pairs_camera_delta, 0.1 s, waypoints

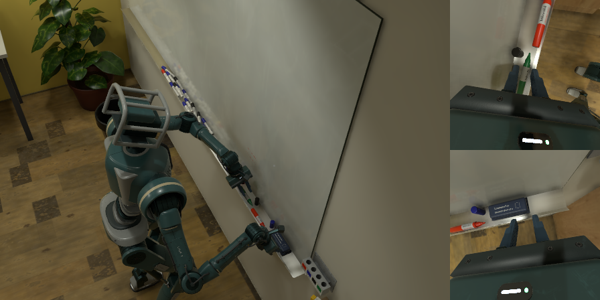R 215 405 1932, 48 41 77, 44 65 -62, 31. L 101 195 2155, 38 74 55, -85 51 -10, 25. Base. Camera 2519, 2 -69 -72

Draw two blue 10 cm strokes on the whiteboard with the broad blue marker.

R: position x=+0 y=+0 z=+0 rotation rx=+0.0 ry=+0.2 rz=-0.5 | L: position x=-76 y=-112 z=+101 rotation rx=-0.1 ry=-0.4 rz=+0.4 | base forward=+0 left=+0 turn_left=+0.0
